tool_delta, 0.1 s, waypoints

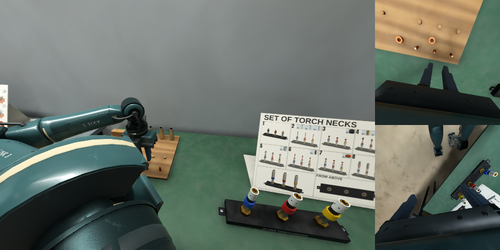R 326 148 -57, 0 100 0, -64 0 77, 110. L -169 379 367, 1 100 0, 99 -1 -14, 24. Base. Head 50 32. Camera 489, 0 53 85, 100 0 0

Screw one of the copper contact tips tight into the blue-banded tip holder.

R500500500 L515436520501499500500 B501500500 E495500
